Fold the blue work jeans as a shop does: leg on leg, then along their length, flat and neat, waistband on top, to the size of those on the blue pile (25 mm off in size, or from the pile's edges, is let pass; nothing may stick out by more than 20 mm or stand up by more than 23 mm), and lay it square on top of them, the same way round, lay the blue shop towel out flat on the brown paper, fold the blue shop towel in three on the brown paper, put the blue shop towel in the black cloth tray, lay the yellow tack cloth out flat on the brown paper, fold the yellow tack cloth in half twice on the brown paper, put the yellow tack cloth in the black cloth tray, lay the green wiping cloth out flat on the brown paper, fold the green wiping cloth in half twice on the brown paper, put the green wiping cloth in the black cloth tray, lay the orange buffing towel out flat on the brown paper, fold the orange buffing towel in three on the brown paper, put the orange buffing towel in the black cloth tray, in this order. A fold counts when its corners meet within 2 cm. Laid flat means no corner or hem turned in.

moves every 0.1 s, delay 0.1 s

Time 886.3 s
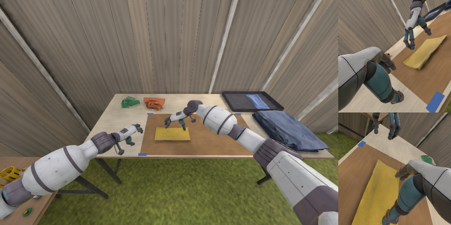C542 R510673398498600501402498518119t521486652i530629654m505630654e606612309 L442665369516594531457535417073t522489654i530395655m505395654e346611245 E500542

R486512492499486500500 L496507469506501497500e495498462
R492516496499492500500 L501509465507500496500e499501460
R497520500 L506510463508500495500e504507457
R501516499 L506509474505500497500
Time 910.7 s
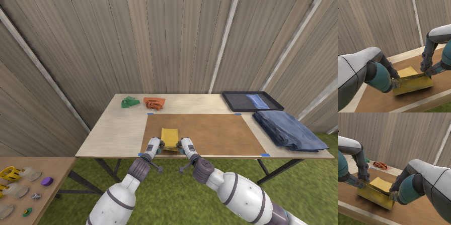C542 R515670357466582547501451587000t521546654i530563655m506562654e626638239 L487670358535582546500549413000t521454654i531436655m506437654e408659211 E500542

R500487514490499500500t503522493m501494497 L499488514490500500500t502479493
R500488514490500500500t503523492i498485494 L499488514490500500500i497516494
R501488514489500500500t503523492 L500488514490501500500t503477492m500505498
R501488515489500500500t503524491i498483493m500493496 L500488514490501500500i498517493
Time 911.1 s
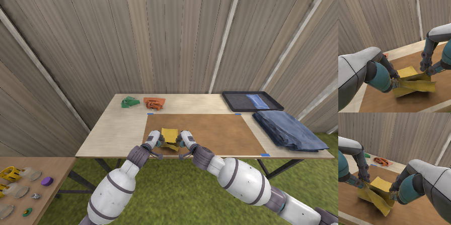C542 R514665363466588534501464593000t521547654i530563655m507562655e629633252 L486665363534588534500536407000t520454654i530437655m506437654e404659227 E500542

R501489515490500500500t504525491 L500489514489500500500t504475491i499517493m500505497
R501490515490500500500i500482493m500492496 L499490515489500500500t504474490i500518493m500505497
R501490516489500499500t503526490i498481492e500485531 L499489516489500500500t504473490m501506497
R501490517489500499500t503527489 L499490517489500500500t504472489i499518492
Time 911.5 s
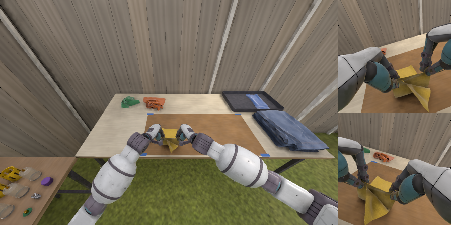C542 R514660369466592520501479598000t521547654i533562655m506562655e629628265 L486660369535592519500521402000t521454654i534440654m506438653e404657243 E500542

R501490518489500500500t503528489 L499490517489500500500t503472489i492514494
R501491516490500500500i492488494m501491495 L499492516490500501500
R502493510494500500500 L498494510494500501500i497518492
hold
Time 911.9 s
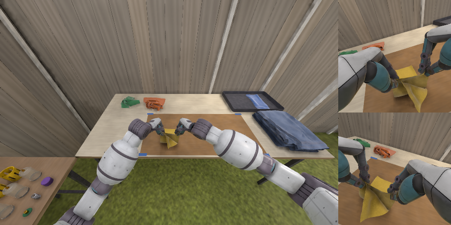C542 R514656375466594506501494600000t521548654i536557653m506562655e627623277 L487657375535594505500506400000t517452653i527437655m506436654e407655258 E500542

hold
Rt504528489 Lm500508496
L498500501
hold
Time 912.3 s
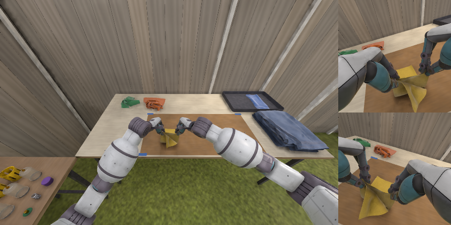C542 R514656375466594505501494600000t520548654i534558653m506562655e627622278 L487656375534594505499505400000t518452653i530437655m506436654e407654260 E500542

hold
hold
hold
hold
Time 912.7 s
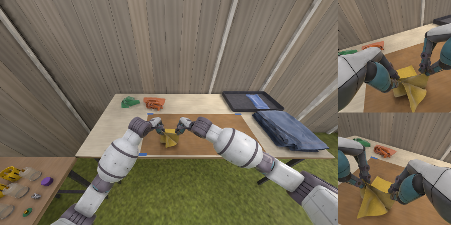C542 R514656375466594505501495600000t520548654i534558653m506562655e627622278 L487656375534594504499505400000t518452653i530437655m506436654e407654260 E500542

hold
hold
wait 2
Le488494504
Le475487509
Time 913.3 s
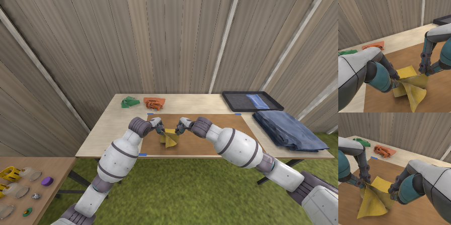C542 R514656375466594505501495600000t520548654i534558653m506562655e627622278 L487656375534594504499505400000t518452653i530437655m506436654e407654260 E500542

Le468482512
Le468481514
Le469480514
R503501501 Le470478514
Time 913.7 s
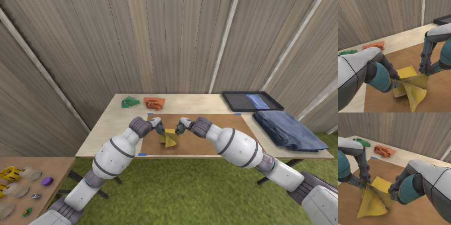C542 R514656375466594505501495600000t520548654i534558653m506562655e627622278 L487656375534594505500505400000t518452653i530437655m506436654e396648265 E500542

Le471476515
Le473476515
L498501500e475477514
Le477476515
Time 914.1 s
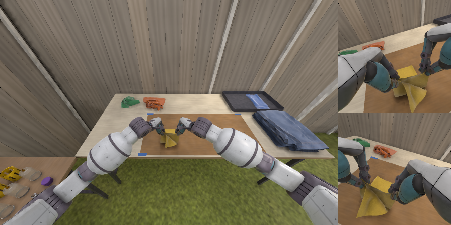C542 R514656375466594505501495600000t520548654i534558653m506562655e627622278 L487656375534594505500505400000t518452653i530437655m506436654e384638272 E500542

R503500500 L498500500e478476513
R502503493504500500500 L497503493504500499500
R502505485509500500500 L497505485509500500500e487500480
R501506479511500500500 L498507479511500500500
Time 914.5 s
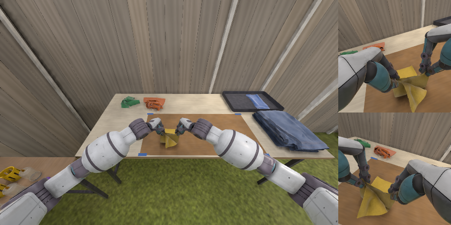C542 R514657373466593509501491600000t520548654i534558653m506562654e627623276 L487657373534593508500509400000t518452653i530437655m506436654e376630275 E500542

R502504479512500500500 L498504479512500500500
R502506479512500499500 L498506479511500500500
R502507480511500500500e506509471 L499507480511500500500
R502507480511500500500 L499506480512500500500
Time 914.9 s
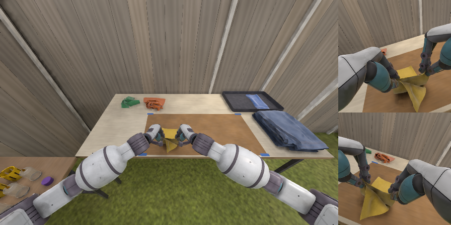C542 R514659365466591524500474597000t520548654i534558653m506562654e630627265 L487659365534591524500525403000t518452653i530437655m506436654e373634264 E500542

R502506479512500500500 L499506479512500500500
R501504478512501500500i495486494e502508466 L499505478512500500500
R501505478512500500500 L499506478511500500500
R501505478511500499500 L499506478511500500500e499506465
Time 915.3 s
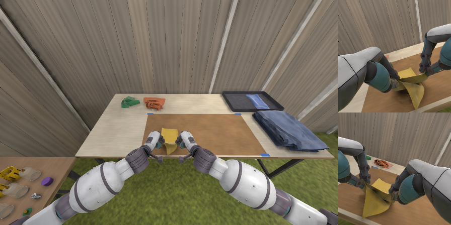C542 R514661357466585539501459591000t518548653i529560654m506561654e631631252 L487661357535585539500541409000t518452653i530437655m506436654e372639249 E500542

R502507478510500499500i501483492 L498507478510500501500
R502505479510500500500 L498505479510501501500
R502505480510500500500 L499504479510500500500
R501507479510500500500i497483492 L499506478510500500500
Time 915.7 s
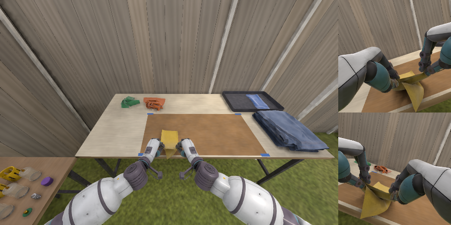C542 R514662347466579551500446584000t520548654i533560654m506561654e631634237 L487662348535579551500554416000t518452653i530437655m506436654e372641234 E500542

R501506479510501500500i495484493e495506464 L499505478510500500500
R501506478510501500500 L499505479510500500500
R502507479510500500500 L499507479509500500500
R501508478509500500500 L500508479509500500500e512504461
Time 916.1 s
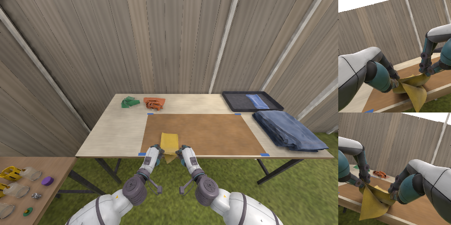C542 R514664339466571561501435576000t521548654i535558654m506561654e628637223 L486664340535571561500565424000t518452653i530438655m506436654e376644217 E500542

R501507479509500500500i493487494 L500507479509500500500
R500507479509500499500e494501472 L500508479509500501500
R501507480509500499500 L499508479509500501500
R501512482508500500500i496485493 L499512481508500500500
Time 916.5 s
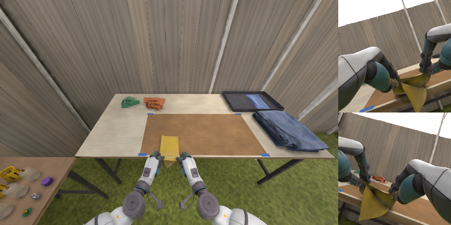C542 R514666330466563570500426567000t519548654i532559654m506561654e625638209 L487666331534563570500574433000t518452653i530438655m506436654e381645201 E500542

R501515484507500500500i497484493 L499517484507500500500
R501517486507500500500 L499518486506500500500
R501517487506500500500i495487494 L499518486506500501500
R501518487506500500500i496485493 L499518487506500501500
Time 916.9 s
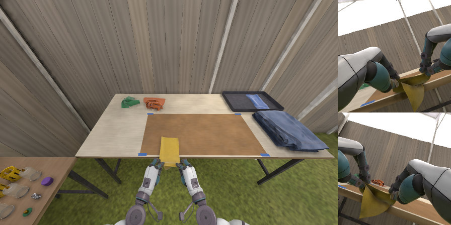C542 R513672324466555576501419559000t519548654i532559654m506561654e624639203 L486672325535555576501581441000t518452653i530438655m506436654e384644193 E500542

R502518489506500499500 L499519489505501500500
R502519491505500499500 L499520491505501500500
R501520493504500500500 L500521493504501501500e494500513
R500521494504500500500i494488494 L499521494503500501500
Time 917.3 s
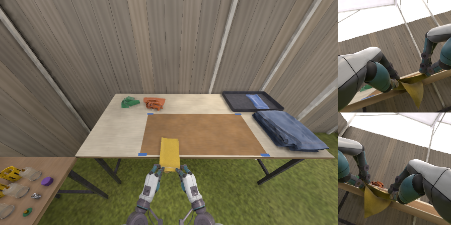C542 R514680320466549580501415552000t520548654i535557653m506561654e623639203 L486680321535548580501585448000t518452653i530438655m506436654e381643196 E500542

R500521494504500499500 L499520494503500501500
R501513495 L500514495
R501505497i493489495 L500506497501501500500
hold
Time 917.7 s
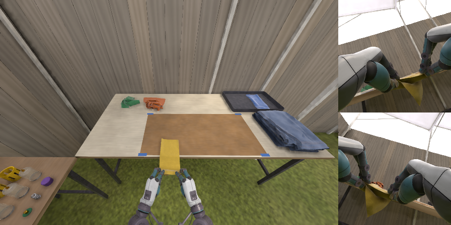C542 R514686319467545583501412548000t520548654i535556653m506561654e621641204 L487686319535545582500587451000t518452653i530438655m506436654e381644200 E500542

Ri495487494
Ri500484493 L498502499
hold
hold
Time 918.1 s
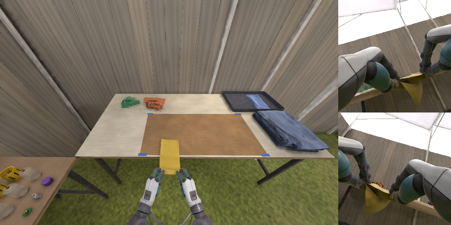C542 R513686319467546582501413549000t518548654i530559654m506561654e621641204 L487686319535545582501588452000t518452653i530438655m506436654e381644200 E500542

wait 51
Rt506523491i501487495m500496497
Rt505506496i502504500m500508500
Rt504487499i501519502m500520501
Rt503480500i500528500m500524501
Rt502476501i499526499m500519500
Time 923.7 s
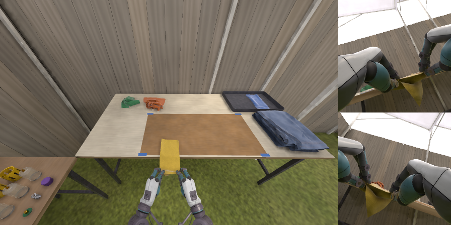C542 R514686319467546583501413549000t520548652i530566655m506569654e621641204 L486686319535545582501588452000t518452653i530438655m506436654e381644200 E500542

Rt500487501i500514499m500511500
Rt500496500i500504500m500504500
hold
Rt500501500
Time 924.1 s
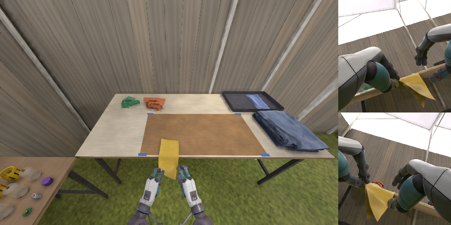C542 R514686319467546583500413549042t522526653i530589654m506588654e621641204 L486686319535545582500588452000t518452653i530438655m506436654e380644200 E500542

hold
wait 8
R508498494499498501500t500496500i500504500m500504500
R516496489498497502500t500493500i500507500m500507500
R519493491495496503500t500490500i500510500m500510500
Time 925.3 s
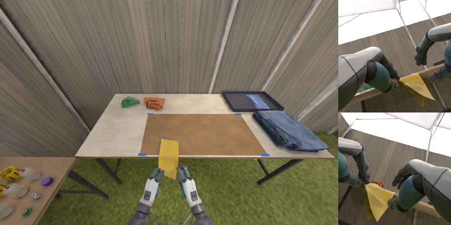C542 R515686317466546582500413549042t521527653i530589654m506589654e623639204 L486686319535545582500587452000t518452653i530438655m506436654e381644200 E500542

R518489496492496504500t500489500i500511500m500511500
R516486500489495504500t500488500i500511500m500511500
R515485502488495504500t500488500i500511500m500511500
R515484503488495504500t500488500i500511500m500511500
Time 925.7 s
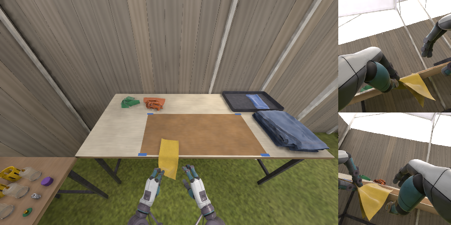C542 R522682315458553573501419559068t521514653i530602655m506602654e634629204 L486686319535545582500588452000t518452653i530438655m506436654e380644200 E500542

R514486501489495503500i500508500m500508500
R509491501493497502500m500505500
hold
hold
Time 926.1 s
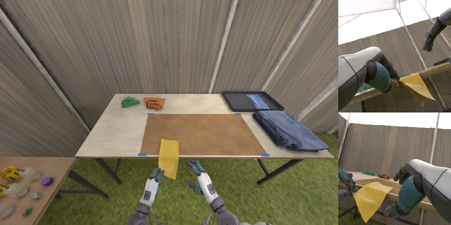C542 R528677315451561562501430571090t521503653i530613655m506613655e644619207 L486686319535545582500588452000t518452653i530438655m506436654e380644200 E500542

hold
R497495509499495495500
R495490517497490490500
R494487522495488488500
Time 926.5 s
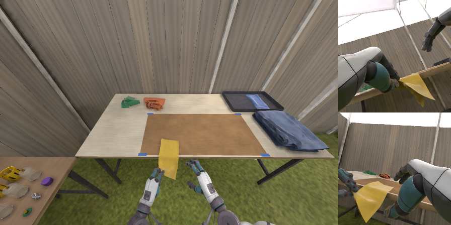C542 R527676316451563560497430571091t521502653i530613655m506614655e645619209 L486686319535545582500588452000t518452653i530438655m506436654e381644200 E500542

R493488521495488488500
R493487520496488489500
R494488519496488489500
R495489517496489490500e513477547
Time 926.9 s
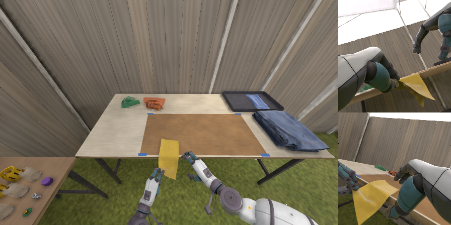C542 R524672325454575547472438573091t521502653i530613655m506614655e650613223 L486686319535545582500588452000t518452653i530438655m506436654e381644200 E500542

R495490515496491491500
R495491514496491492500e507480540
R496492514497491492500
R495493513497492492500e503480537
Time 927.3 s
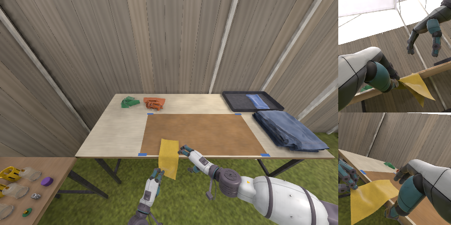C542 R522668331459584536453447571091t521502653i530613655m506614655e654604242 L486686319535545582500588452000t518452653i530438655m506436654e381644200 E500542

R496492514497493492500 L500499501500500500500
R496492514496492493500e500479536
R495492514496492493500
R495491513497492492500e497478535
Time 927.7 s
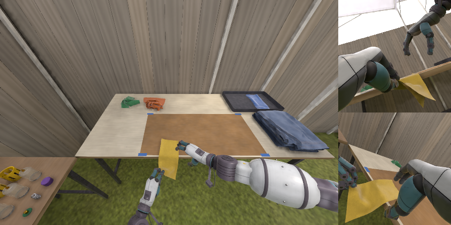C542 R520665337466590528439456566091t521502653i530613655m506614655e655596257 L486686319535545582500587452000t518452653i530438655m506436654e381644200 E500542

R495491514497491491500e495477535
R494491515496491491500
R492494517495490491500e490479539 L500501499
R489501523496488491500e484485541
